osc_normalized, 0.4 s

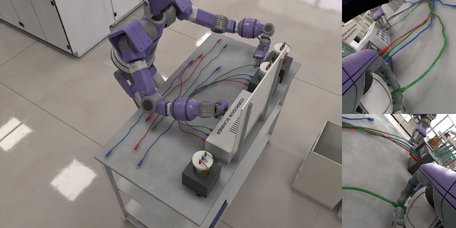R 559 -110 32, 20 20 -96, 0 98 21, 0, tips 18 36 106, 19 56 107, 7 45 62, -10 43 55. L 560 326 32, 19 -20 -96, -3 98 -21, 0, tips 18 -37 105, 19 -57 108, 6 -44 63, -10 -42 56. Base. Camera 964 -1098 1331, -38 51 -78, 82 56 -3

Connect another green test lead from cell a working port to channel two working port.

[0.036, -0.001, 0.005, 0.001, -0.025, -0.005, 0.99, 0.000, 0.000, 0.000, 0.000, 0.000, 0.000, 0.000, 0.000, 0.000, 0.000, 0.000, 0.000, 0.039, 0.003, 0.003, -0.001, -0.026, 0.005, 1.00, 0.000, 0.000, 0.000, 0.000, 0.000, 0.000, 0.000, 0.000, 0.000, 0.000, 0.000, 0.000, 0.000, 0.000, 0.000]
